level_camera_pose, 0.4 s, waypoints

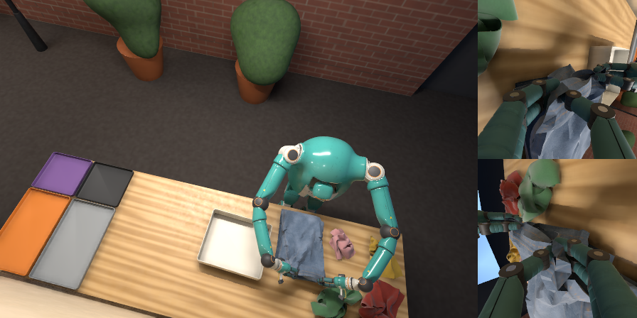R 391 1561 144, 72 66 -20, -68 74 0, 0, tips 0 -8 146, 12 3 147, -12 7 147. L 532 1557 106, -70 71 11, -68 -70 21, 0, tips 0 8 146, 12 -5 146, -12 -8 147. Base. Camera 2483, 5 87 48, 100 -5 0
R598890286572566480432574500000t500500500i500500500m500500500 L633889277430571511432430521000t500500500i500500500m500500500 B500500500

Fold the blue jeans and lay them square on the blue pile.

R601895284577560480438578497000t500526484i500479488m500478489 L636894275431571514432429519000t500472482i500520489m500523488
